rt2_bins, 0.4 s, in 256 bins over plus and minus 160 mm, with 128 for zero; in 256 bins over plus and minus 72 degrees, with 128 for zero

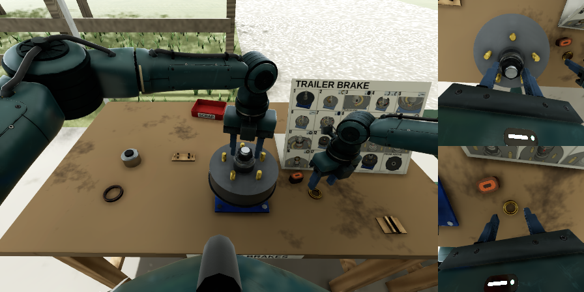R 450 -303 858, 0 0 -100, 26 -97 0, 54. L 464 -67 976, 0 0 -100, -18 -98 0, 50. Base. Head 0 44. Camera 111 0 1337, 72 0 -70, 0 -100 0

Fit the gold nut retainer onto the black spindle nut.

0 128 128 128 128 128 128 130 129 128 129 128 128 212 139 128 128 128 128 128
